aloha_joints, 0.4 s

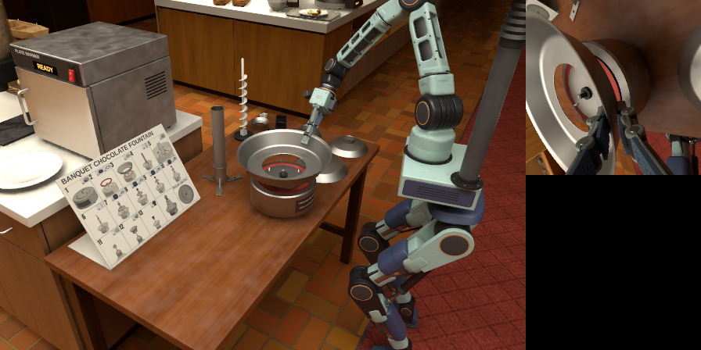R joints 60 32 36 121 30 44 -36, 437 -32 189, 18 60 -78, -19 -75 -63, 11. Torso joints 305. Base. Camera 151 1313 923, 27 -80 -54, -95 -33 1
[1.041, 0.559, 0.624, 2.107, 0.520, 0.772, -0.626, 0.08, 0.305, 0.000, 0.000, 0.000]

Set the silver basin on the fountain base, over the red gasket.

[1.074, 0.586, 0.638, 2.110, 0.538, 0.773, -0.668, 0.00, 0.305, 0.000, 0.000, 0.000]
